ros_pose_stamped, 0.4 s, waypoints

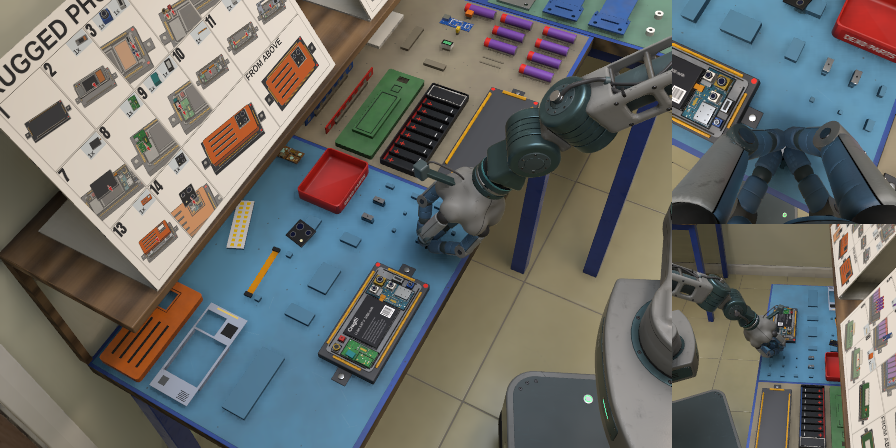R 432 -156 46, 50 0 -87, -61 -71 -35, 2, tips 0 -8 158, 11 0 158, 0 12 157, -16 0 158. Base. Camera 434 551 1061, 12 -58 -81, -99 -10 -8
pose: {position: {x: 0.4325, y: -0.1561, z: 0.0457}, orientation: {x: -0.894, y: 0.366, z: -0.240, w: 0.097}}
gripper: {position: 0.0015}
thumb: {thumb_x: 0.0000, thumb_y: -0.0081, thumb_z: 0.1579}
index: {index_x: 0.0112, index_y: 0.0000, index_z: 0.1580}
middle: {middle_x: 0.0000, middle_y: 0.0124, middle_z: 0.1570}
ring: {ring_x: -0.0160, ring_y: 0.0000, ring_z: 0.1582}
base: {forward: 0.0000, left: 0.0000, turn_left: 0.000}

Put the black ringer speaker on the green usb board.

pose: {position: {x: 0.3996, y: -0.1558, z: 0.0578}, orientation: {x: -0.894, y: 0.366, z: -0.240, w: 0.097}}
gripper: {position: 0.0000}
thumb: {thumb_x: 0.0000, thumb_y: -0.0003, thumb_z: 0.1537}
index: {index_x: 0.0007, index_y: 0.0000, index_z: 0.1519}
middle: {middle_x: 0.0000, middle_y: 0.0039, middle_z: 0.1522}
ring: {ring_x: -0.0045, ring_y: 0.0000, ring_z: 0.1527}
